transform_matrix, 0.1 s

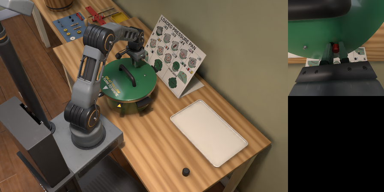R 513 139 190, 0 0 -100, 10 100 0, 19. Base. Camera -262 -660 1254, 46 44 -77, 69 -73 0
matrix: -0.995 0.098 -0.004 0.513 0.098 0.995 0.000 0.139 0.004 -0.001 -1.000 0.190; gripper: 0.019
base: 0.000 0.000 0.000

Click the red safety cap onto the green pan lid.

matrix: -0.995 0.099 -0.003 0.513 0.099 0.995 0.000 0.139 0.002 -0.001 -1.000 0.182; gripper: 0.000
